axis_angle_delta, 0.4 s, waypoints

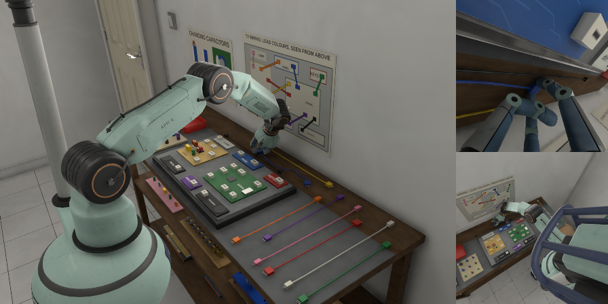R 646 271 14, 7 53 -85, 12 84 53, 26, tips 0 28 103, 16 8 152, -15 7 151. Base. Camera -118 -802 758, 43 76 -49, 84 -53 -8

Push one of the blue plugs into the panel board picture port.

position: 0.0 0.0 -0.4; rotation: -0.96 0.28 -0.05 0.4; gripper: 1.1; thumb: 0.0 0.0 0.0; index: -1.0 -0.5 -0.4; middle: 1.0 -0.5 -0.5
base: 0.0 0.0 0.0
